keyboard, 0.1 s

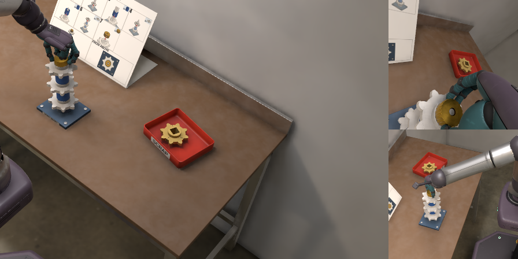R -264 1084 1260, 0 100 0, 100 0 4, 38, tips 13 20 124, 25 72 125, 7 73 126, -10 43 56, -22 42 51. Camera 1320, 11 73 68, 99 -15 0

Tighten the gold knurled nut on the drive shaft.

> z9 thumb 0 -5 0 index 0 4 0 middle 0 5 0
